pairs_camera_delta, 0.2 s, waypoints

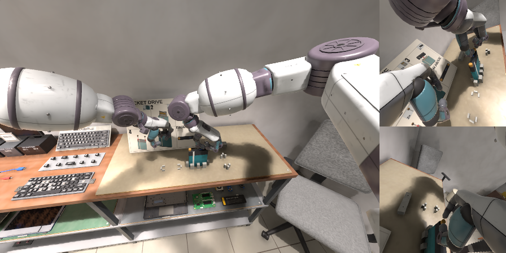R 83 110 605, 0 80 60, 96 16 -21, 7, tips 24 39 133, 26 77 135, 9 55 93. L -135 77 628, 0 80 61, -62 48 -63, 13, tips 24 -34 133, 26 -82 135, 9 -54 93. Camera 587, 0 -79 -61

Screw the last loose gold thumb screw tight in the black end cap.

R: position x=+0 y=+0 z=+0 rotation rx=+0.5 ry=+0.6 rz=+0.2 grip=-7 thumb thumb_x=+0 thumb_y=+4 thumb_z=+0 index index_x=+0 index_y=-5 index_z=+0 middle middle_x=+0 middle_y=+0 middle_z=+0 | L: position x=+1 y=+0 z=+0 grip=+1 index index_x=+0 index_y=-1 index_z=+0 middle middle_x=+0 middle_y=+0 middle_z=-1
